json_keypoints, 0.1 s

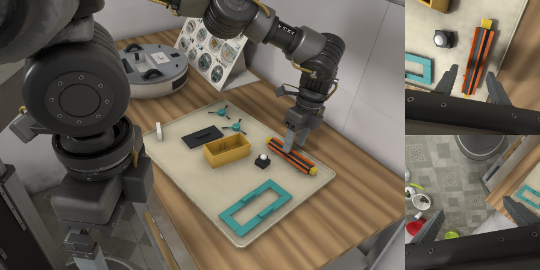R 350 -168 335, 0 0 -100, 0 100 0, 110. L 629 338 64, -11 -12 -99, 67 73 -16, 53. Base. Camera 478 -370 668, -12 76 -64, 99 16 0
{"right": {"points": [349.4, -168.6, 455.5, 349.5, -233.3, 335.3, 349.5, -103.3, 335.6]}, "left": {"points": [642.4, 352.4, 182.7, 653.5, 364.6, 58.3, 604.6, 311.3, 70.4]}, "base": [0.0, 0.0, 0.000]}

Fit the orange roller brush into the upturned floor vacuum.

{"right": {"points": [348.7, -168.0, 455.3, 348.8, -232.7, 335.2, 348.8, -102.7, 335.5]}, "left": {"points": [643.9, 354.4, 179.8, 655.8, 367.0, 55.6, 606.6, 313.8, 67.1]}}
